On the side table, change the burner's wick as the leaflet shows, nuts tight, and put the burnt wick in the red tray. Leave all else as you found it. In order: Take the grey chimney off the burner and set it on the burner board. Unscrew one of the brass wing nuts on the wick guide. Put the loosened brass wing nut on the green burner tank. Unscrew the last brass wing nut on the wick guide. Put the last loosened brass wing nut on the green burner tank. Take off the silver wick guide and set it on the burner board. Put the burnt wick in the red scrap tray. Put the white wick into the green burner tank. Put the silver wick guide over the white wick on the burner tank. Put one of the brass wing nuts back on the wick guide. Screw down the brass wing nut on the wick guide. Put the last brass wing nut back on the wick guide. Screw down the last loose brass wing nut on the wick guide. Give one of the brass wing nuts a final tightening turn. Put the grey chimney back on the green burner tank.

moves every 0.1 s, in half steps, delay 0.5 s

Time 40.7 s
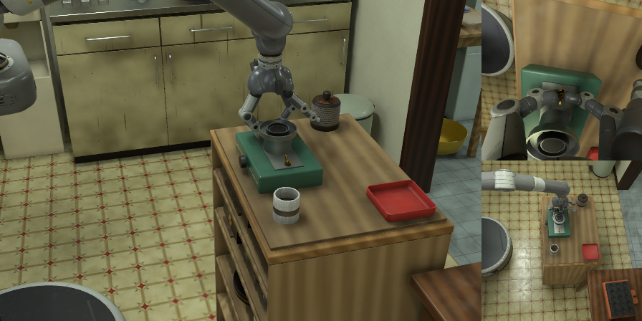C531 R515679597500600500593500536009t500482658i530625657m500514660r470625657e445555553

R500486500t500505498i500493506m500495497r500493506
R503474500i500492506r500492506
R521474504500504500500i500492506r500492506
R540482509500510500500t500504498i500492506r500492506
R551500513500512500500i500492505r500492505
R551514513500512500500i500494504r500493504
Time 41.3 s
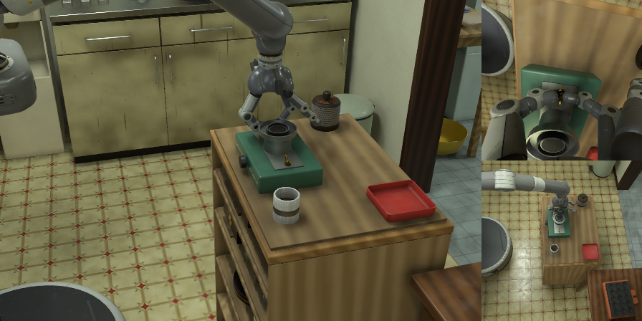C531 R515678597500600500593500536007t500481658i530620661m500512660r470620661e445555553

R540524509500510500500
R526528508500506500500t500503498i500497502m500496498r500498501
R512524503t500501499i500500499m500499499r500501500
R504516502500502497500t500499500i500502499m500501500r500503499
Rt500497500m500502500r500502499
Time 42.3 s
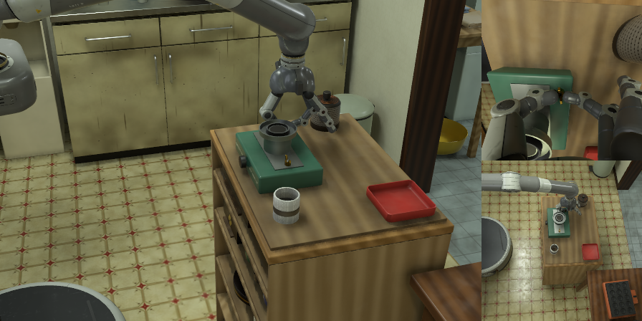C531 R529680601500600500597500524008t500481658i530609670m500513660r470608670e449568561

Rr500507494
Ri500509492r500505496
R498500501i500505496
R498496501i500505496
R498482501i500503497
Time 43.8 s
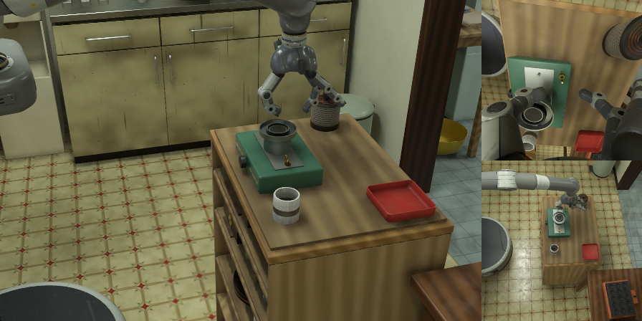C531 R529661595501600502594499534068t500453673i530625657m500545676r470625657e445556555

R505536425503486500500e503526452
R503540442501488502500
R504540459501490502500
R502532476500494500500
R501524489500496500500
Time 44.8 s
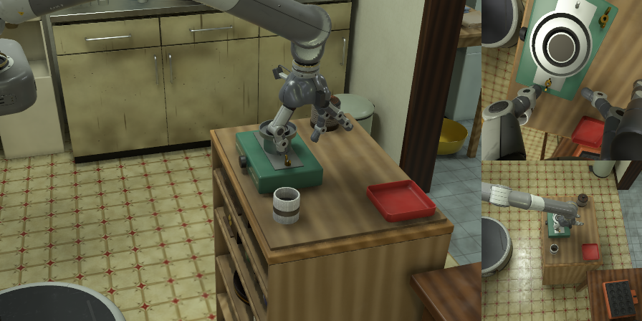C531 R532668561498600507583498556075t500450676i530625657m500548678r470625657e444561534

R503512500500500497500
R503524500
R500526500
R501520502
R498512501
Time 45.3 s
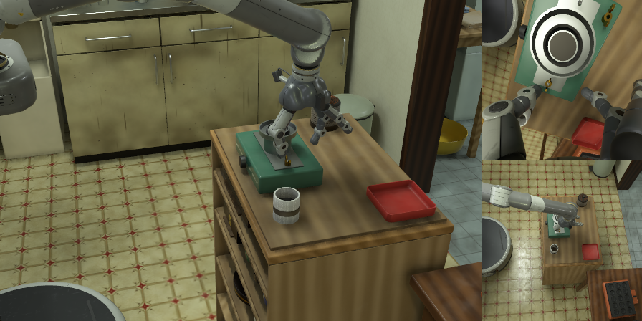C531 R532670561498600507583498556075t500450676i530625657m500548678r470625657e445562534

R502508499
R509502493
R517500492
R521500494
R524500499
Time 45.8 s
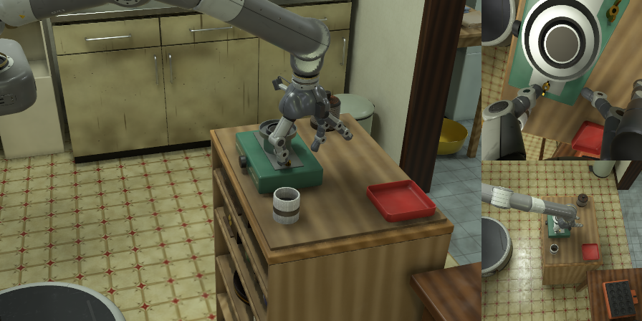C531 R532675561499600507583497556075t500450676i530625657m500548678r470625657e446565534

R526500505t500502500
R524500512t500503500
R519500518
R514500522t500504500
R507500515
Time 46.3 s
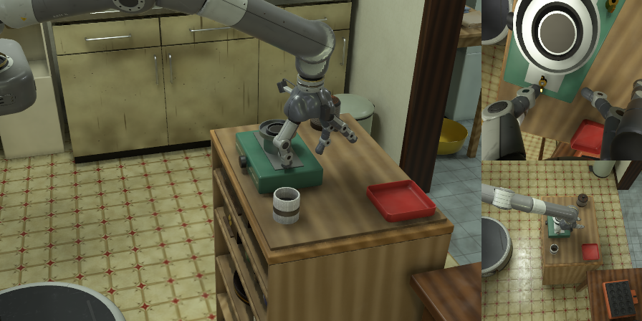C531 R536675560499600507583497556077t500448676i530625657m500548678r470625657e447569536

R502496506t500504500
R499480498500500500500t500504500
R493466498
R466472511t500501500
R440488527t500498500e475434468
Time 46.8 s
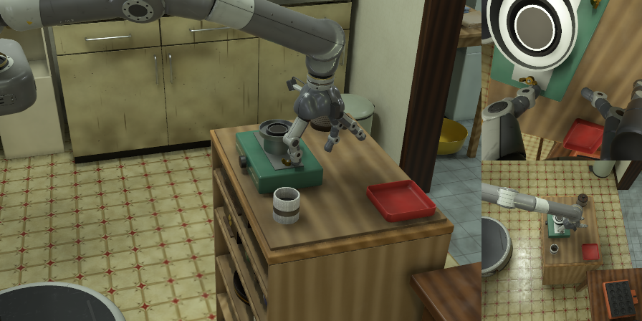C531 R541675563499600507583497556076t500449676i530625657m500548678r470625657e450574541

R448506525
R479524512
R497530502
R502520499
R498508491
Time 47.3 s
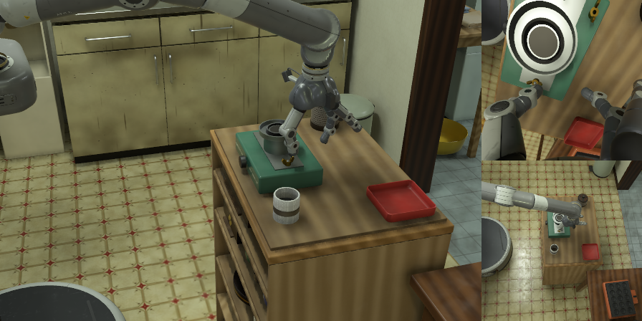C531 R534670566499600507583497556073t500452676i530625657m500548678r470625657e446564537

R497502480
R499500473
R505500474
R512500476
R518500478t500499500
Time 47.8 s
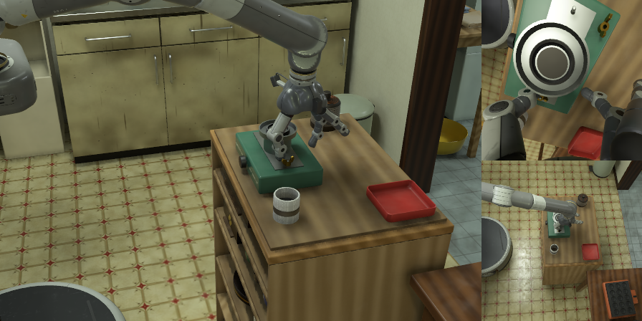C531 R531675567499600507583497556074t500450676i530625657m500548678r470625657e446564537

R523500484
R527500492
R528500503
R527498509
R522500516t500503499
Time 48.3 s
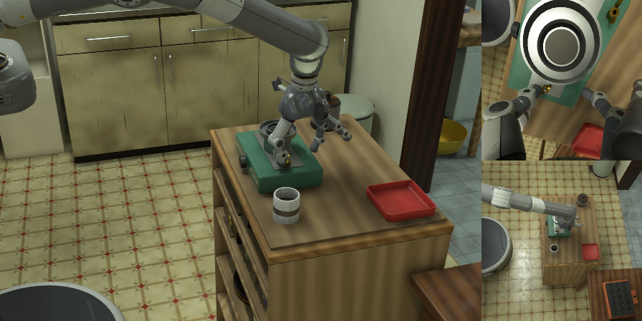C531 R532675561499600507583497556075t500449676i530625657m500548678r470625657e446565534

R517500522
R508500519t500504499
R503498510
R500486500t500503500
R498470497
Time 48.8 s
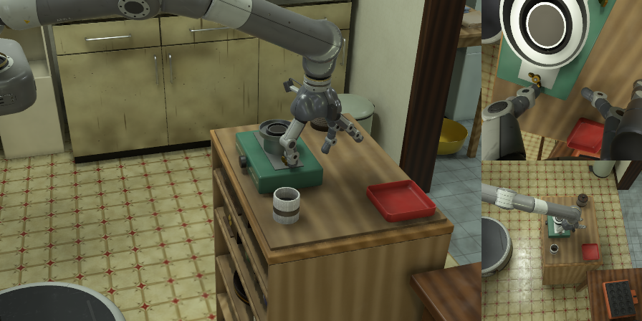C531 R539675560499600507583497556077t500447676i530625657m500548678r470625657e448572538

R475470507
R444482523t500499501
R442500527e479448473
R469518516
R495530504t500499500
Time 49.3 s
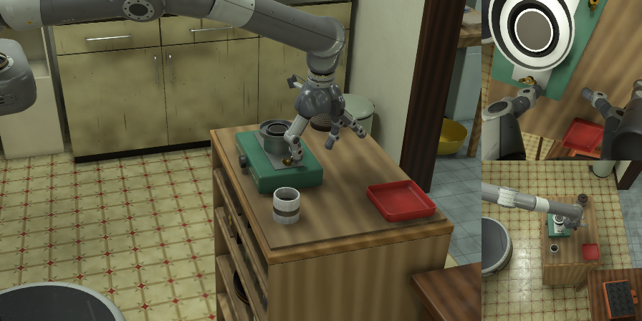C531 R541673563499600507582497557074t500451675i530625657m500548678r470625657e449574541

R502524499
R498512494
R495504484
R499500476
R505500474
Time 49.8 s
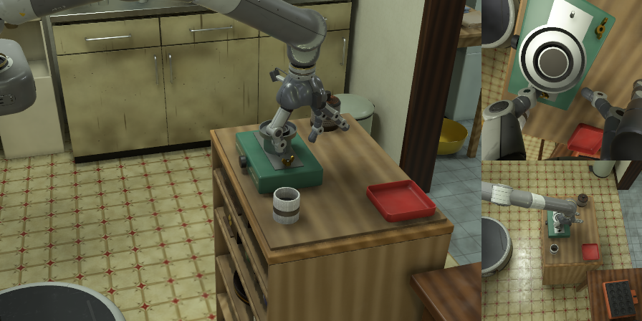C531 R531674567499600506582497556075t500450676i530625657m500548678r470625657e446563537

R510500474
R514500476
R521498481
R527498489
R529500498
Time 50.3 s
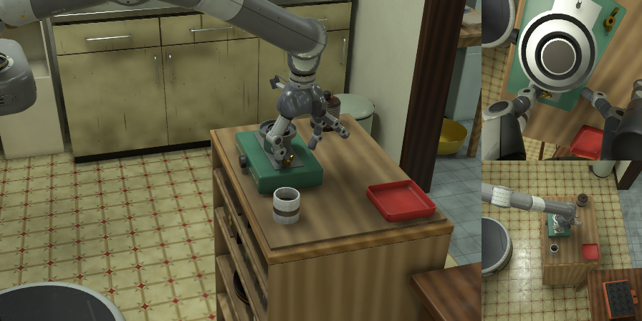C531 R531675563499600507583497556075t500450676i530625657m500548678r470625657e446564534

R526500508t500502500
R522500516
R520500522t500503500
R512500521
Rt500504500
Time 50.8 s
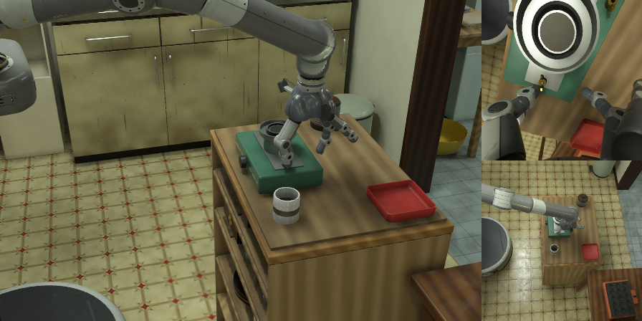C531 R536675559498600507583497556077t500448676i530625657m500548678r470625657e447568535

R500492503
R499474496
R484466502t500502500
R454478518t500501500
R439494530t500499500
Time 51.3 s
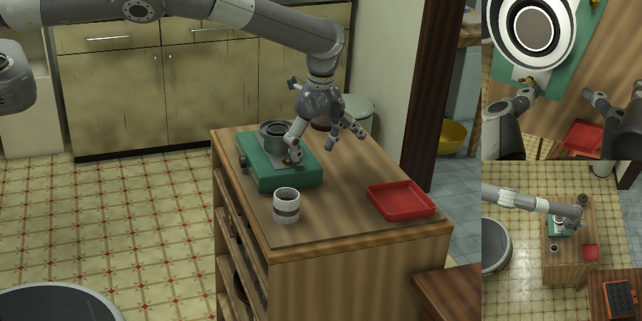C531 R541675563499600507582497557076t500449676i530625657m500548678r470625657e450574541

R460514521
R488528507
R502528499t500499500
R502514499e505516494
R498506501
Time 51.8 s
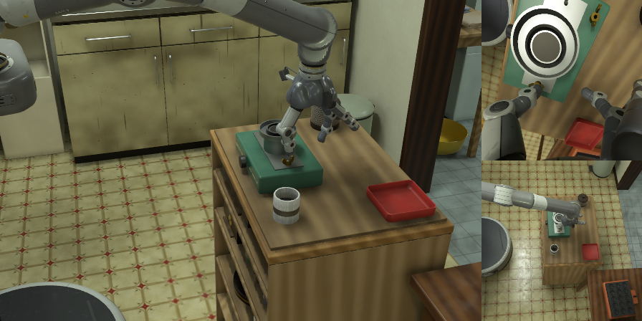C531 R533670567499600506582497556073t500451676i530625657m500548678r470625657e446562538

hold
hold
hold
R497498487
R497498477
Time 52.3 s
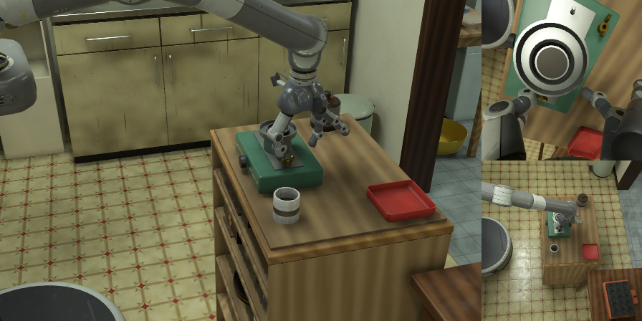C531 R531675567499600507583497556074t500451676i530625657m500548678r470625657e446564537

R501498472
R506500472t500499500
R514500476
R520500480t500499500
R525500486
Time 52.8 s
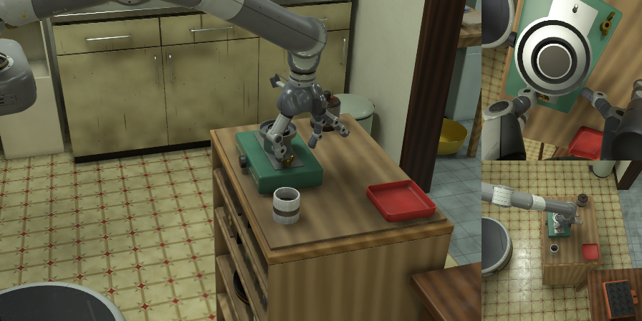C531 R531675565499600507583497556074t500451676i530625657m500548678r470625657e446564535

R526500495
R526500505
R525500513t500502500
R520500520t500503500
R514500522
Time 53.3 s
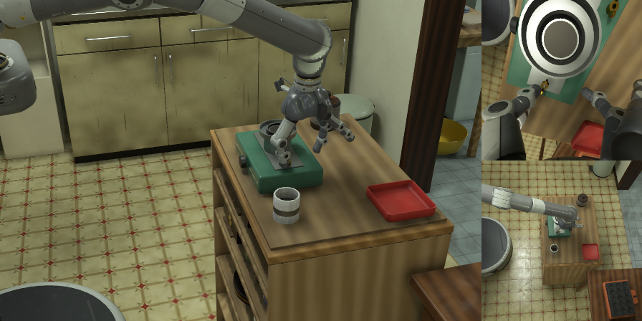C531 R534675560499600507583497556076t500448676i530625657m500548678r470625657e446566534

R508500517t500504500
R503496508
R499482498t500504499
R493468498
R466472511t500501500
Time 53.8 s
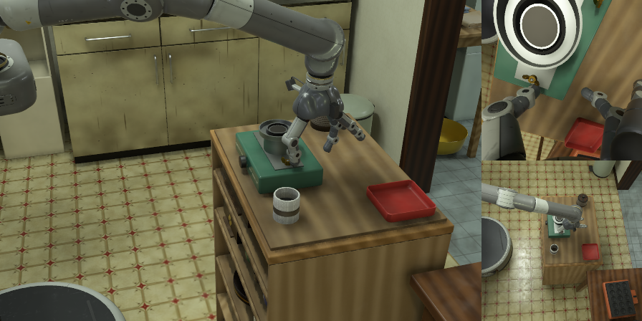C531 R540675562498600507582497556077t500448676i530625657m500548678r470625657e449573540

R440486527t500498500
R448506525
R477524510
R497530502
R502520499
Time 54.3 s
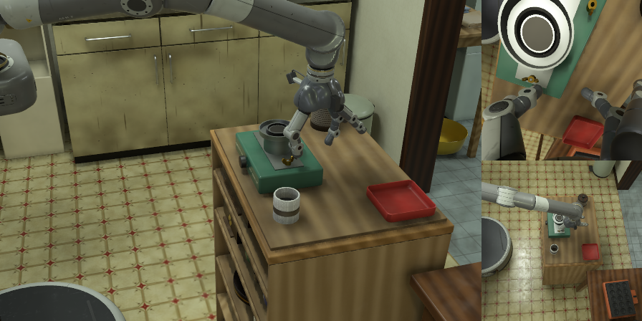C531 R540671563499600507582497557073t500452675i530625657m500548678r470625657e449571541

R498508491
R495502481e498504481
R500500474
R505500474
R512500476
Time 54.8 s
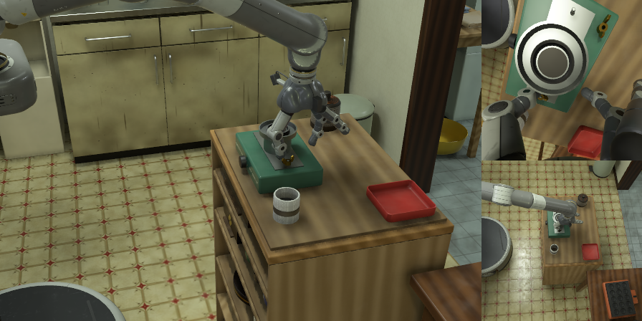C531 R531675567499600507583497556074t500450675i530625657m500548678r470625657e446563537

R518500478t500499501
R524500482
R528500491
R528500501
R526498510t500503500
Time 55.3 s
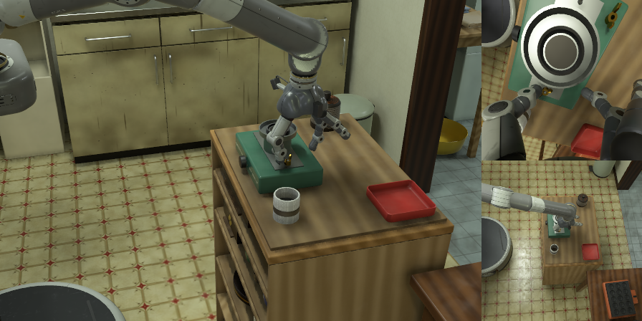C531 R531675563499600507583497556075t500450675i530625657m500548678r470625657e446564534

R521498517
R517498522t500504499
R509500518t500505499
R503500510
R500488500t500504500
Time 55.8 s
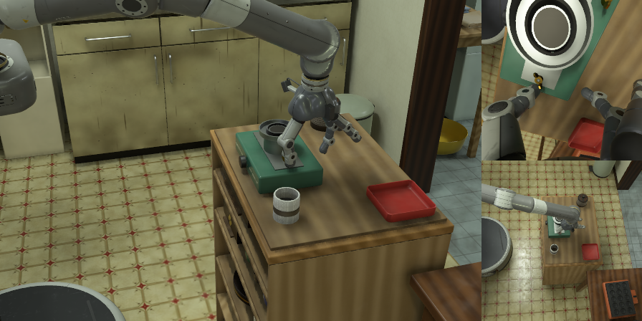C531 R538675560498600507583498556078t500447676i530625657m500548678r470625657e448572538

R498470497
R476468508
R446482525t500499500
R442500527t500498500
R470518513
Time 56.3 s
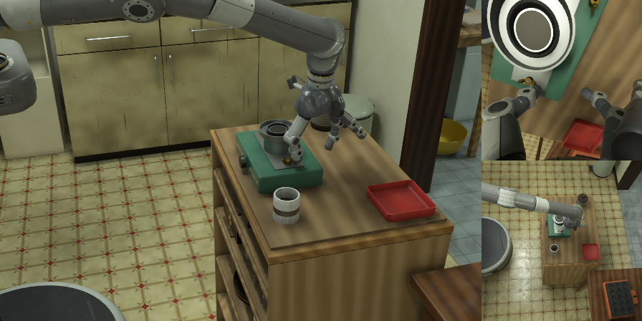C531 R541675563499600507582497557075t500450676i530625657m500548678r470625657e450574541

R492530503t500498500
R502526499
R501512494
R496502485
R497500477
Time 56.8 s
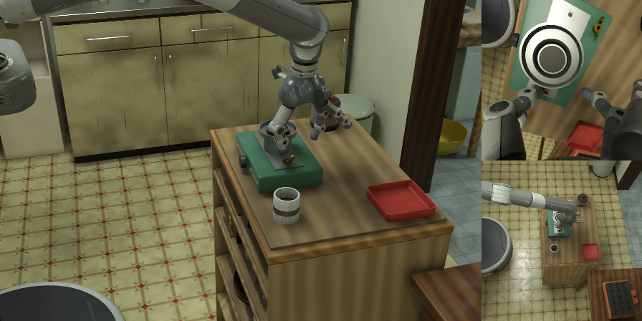C531 R531671567499600506582497556074t500451676i530625657m500548678r470625657e445562537

R502500473
R509500473e501512484
R516500475
R524500482t500499500
R527500489
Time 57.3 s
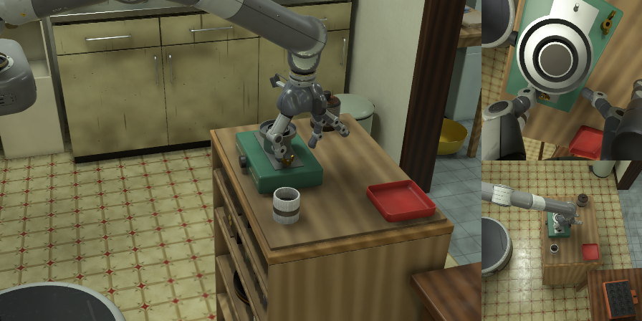C531 R531675565499600507582497556074t500451676i530625657m500548678r470625657e446563536

R527500499t500501500
R526498508
R523500513t500503500
R519500521
R512500521t500504500
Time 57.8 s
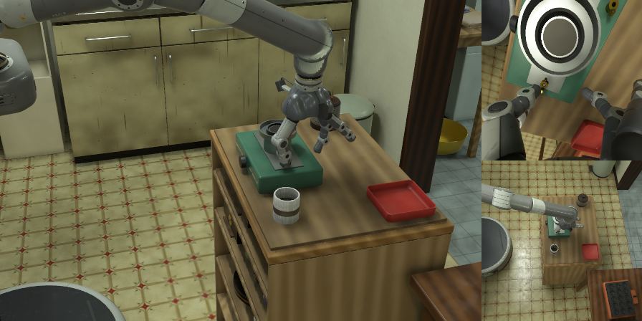C531 R535675559498600507583497556077t500448676i530625657m500548678r470625657e447568535

R505500514
R501492504t500504500
R498474497t500504500
R484466502
R455478517t500501500
